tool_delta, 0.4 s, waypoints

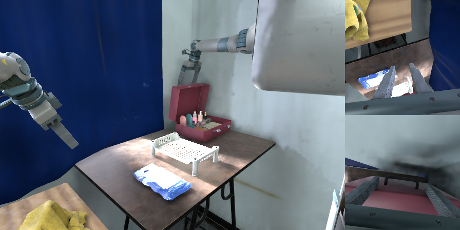R 90 182 1359, -23 94 24, 70 0 71, 127. L -318 250 599, 19 84 51, -69 -26 68, 39. Base. Camera 461, 0 27 96, 100 -1 0

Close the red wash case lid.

R492499511500496500500 L500500500500500500500 B500500500
